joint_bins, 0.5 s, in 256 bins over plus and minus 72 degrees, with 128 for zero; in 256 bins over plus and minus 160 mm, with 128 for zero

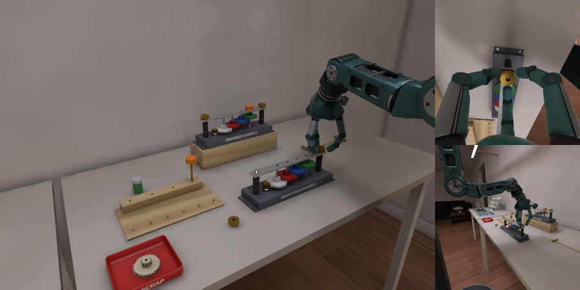R joints 7 -5 105 -10 -61 -165, 412 -58 908, 0 0 -100, -94 34 0, 34, tips 0 -25 153, 22 13 152, -22 12 153. Torso joints 836. Base. Camera -151 546 1257, 83 -39 -40, -44 -90 -3

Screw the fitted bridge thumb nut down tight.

128 128 128 128 128 128 8 128 141 125 115 120 123 142 120 123 128 128 128 128
